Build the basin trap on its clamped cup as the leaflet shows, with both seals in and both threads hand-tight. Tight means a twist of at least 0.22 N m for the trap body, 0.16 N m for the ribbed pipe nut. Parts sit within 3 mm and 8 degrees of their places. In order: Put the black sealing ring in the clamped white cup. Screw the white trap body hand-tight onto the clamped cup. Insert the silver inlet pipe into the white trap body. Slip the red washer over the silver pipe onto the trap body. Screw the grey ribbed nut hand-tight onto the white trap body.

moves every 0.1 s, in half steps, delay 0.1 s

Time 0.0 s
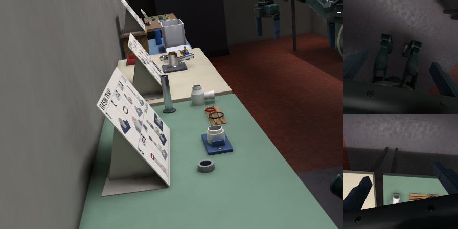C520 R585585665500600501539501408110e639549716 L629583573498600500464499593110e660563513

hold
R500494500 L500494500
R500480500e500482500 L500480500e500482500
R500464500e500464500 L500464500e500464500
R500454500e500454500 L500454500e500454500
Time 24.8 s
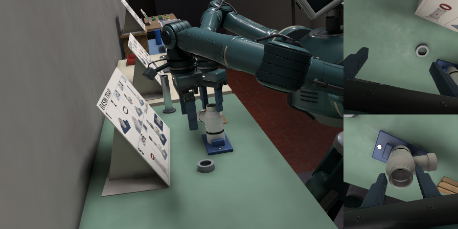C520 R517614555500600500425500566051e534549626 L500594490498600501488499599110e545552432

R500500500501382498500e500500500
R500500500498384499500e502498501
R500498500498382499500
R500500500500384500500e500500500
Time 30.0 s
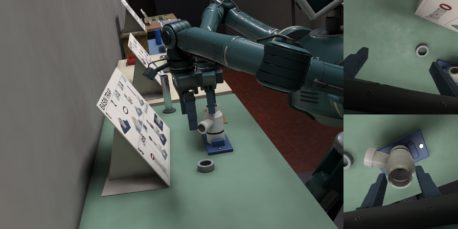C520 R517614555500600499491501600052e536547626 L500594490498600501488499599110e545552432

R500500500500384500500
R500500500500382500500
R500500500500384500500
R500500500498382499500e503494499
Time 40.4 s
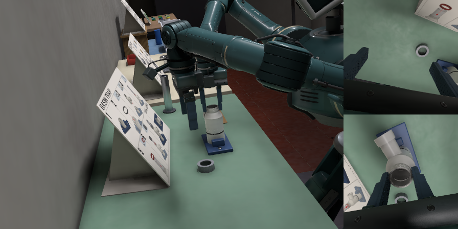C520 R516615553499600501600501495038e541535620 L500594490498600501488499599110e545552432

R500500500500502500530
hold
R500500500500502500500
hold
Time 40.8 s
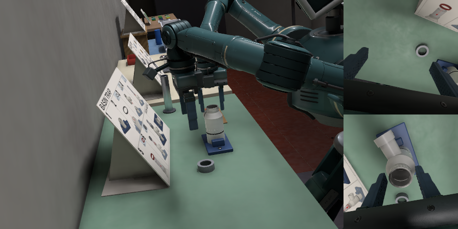C520 R516615553499600501600501494056e541535620 L500594490498600501488499599110e545552432

hold
hold
R500496500
R499474502
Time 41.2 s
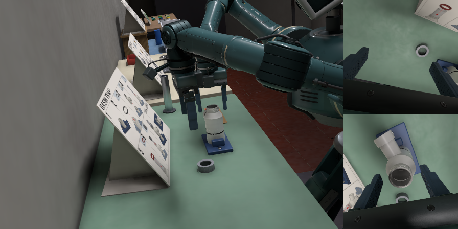C520 R516615553499600501600501494068e541535620 L500594490498600501488499599110e545552432

R496452509
R484446539e525508539
R469452572500498500500e531524561
R460464594500496500500e533534566
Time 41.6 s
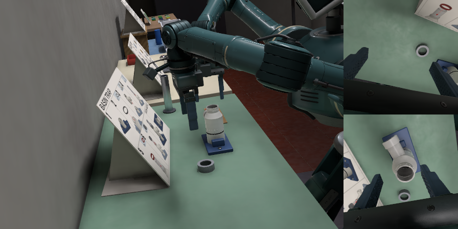C520 R513605560499600500600501494068e547536628 L500594490498600501488499599110e545552431

R460474598500496500500e533536560
R460482598500494500500e530538552
R460486598503494499500e526538546
R460488600503494499500
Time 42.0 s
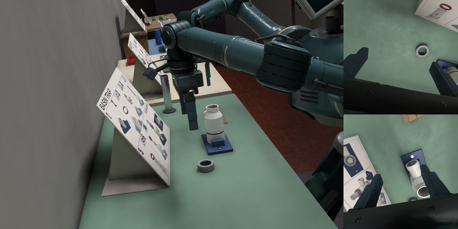C520 R505600581500600500600500498068e553544640 L500594490498600501488499599110e545552431

R460490600502492501500
R459492602502492501500
R460494600502492501500
R458496598502490501500e507528518
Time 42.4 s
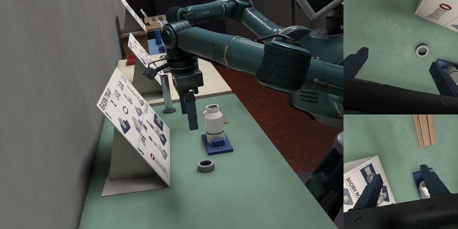C520 R498598600500600500600500503068e557549645 L500594490498600501488499599110e545552432

R460498600502490501500e503526514
R460500600502492501500e499518508
R458500599502492501500e494514504
R458502598502494501500e488506497
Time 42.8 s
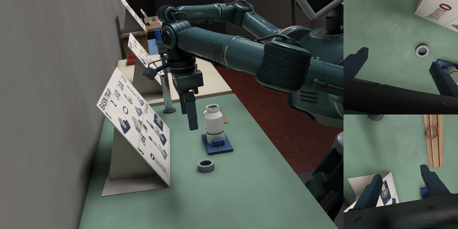C520 R488597623500600500599500510068e557555648 L500594490498600501488499599110e545552432

R458504598500494500500e483502493
R458506599502494501500
R460506594
R469506574502496501500
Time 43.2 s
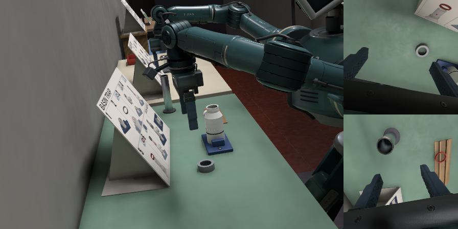C520 R481598641500600499599500514068e554555647 L500594490498600501488499599110e545552432

R477506553
R486502527
R494500508
hold
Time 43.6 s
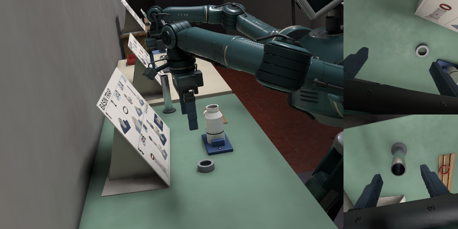C520 R477599651500600499599500515068e550555644 L500594490498600501488499599110e545552432

hold
R496520498502500501482
R493542497
R494560498500500500500
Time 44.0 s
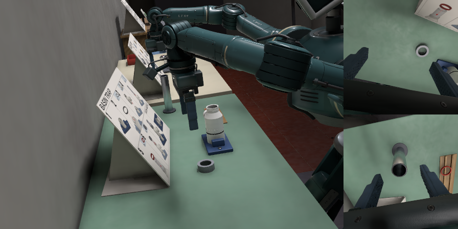C520 R476602650500600501599500515062e550555644 L500594490498600501488499599110e545552432

R498562499
R500554500
R500538500e502520510
R500520500
